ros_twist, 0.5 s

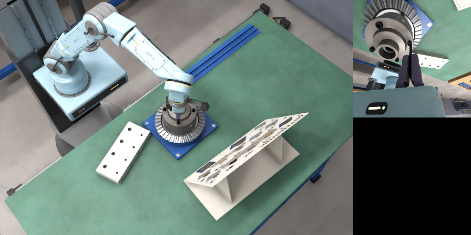R 604 158 194, -1 -5 -100, 75 -66 3, 5. Base. Camera 1176 -290 1453, -39 30 -87, 66 75 -4

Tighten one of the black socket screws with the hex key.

twist: {linear: {x: -0.001, y: 0.000, z: -0.006}, angular: {x: 0.01, y: 0.01, z: -0.11}}
gripper: {position: 0.000}
cmd_vel: {linear: {x: 0.000, y: 0.000}, angular: {z: 0.000}}
